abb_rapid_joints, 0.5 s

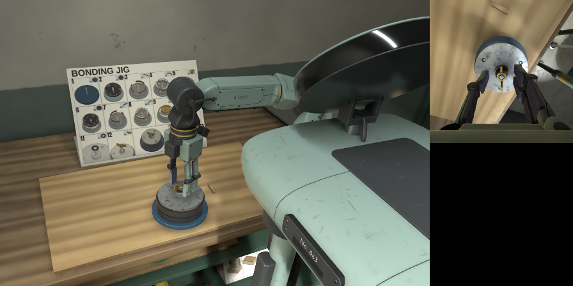R joints 41 119 -61 125 -50 94 157, 485 181 108, 0 0 -100, -90 -44 0, 49. Torso joints 520. Base. Camera -271 462 726, 77 -37 -52, -39 -92 8
MoveAbsJ [40.8,118.8,-61.2,125.1,-50.2,94.0,157.2], vmax, fine, tool0;
g_MoveTo 49.0;
Set_torso [520.1];
Set_base [0.0,0.0,0.0];

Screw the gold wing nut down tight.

MoveAbsJ [39.5,116.8,-60.6,125.0,-51.2,95.9,152.1], vmax, fine, tool0;
g_MoveTo 58.3;
Set_base [-0.1,0.1,0.0];
